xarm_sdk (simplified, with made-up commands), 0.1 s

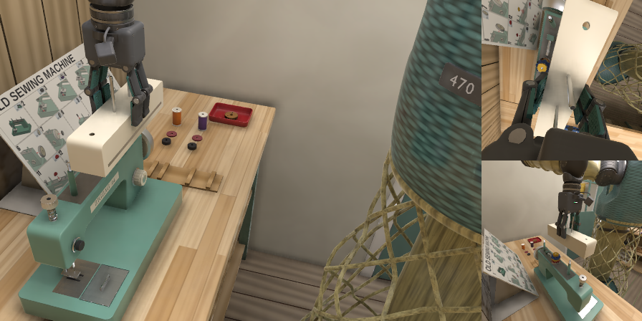R 499 -389 330, 0 1 -100, -77 64 0, 58. Base. Camera 634 264 694, -41 -70 -58, -89 45 9
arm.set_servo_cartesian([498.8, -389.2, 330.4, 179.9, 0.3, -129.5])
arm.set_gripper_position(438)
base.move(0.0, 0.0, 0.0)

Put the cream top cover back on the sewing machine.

arm.set_servo_cartesian([514.2, -409.6, 331.9, 180.1, 0.1, -129.6])
arm.set_gripper_position(360)
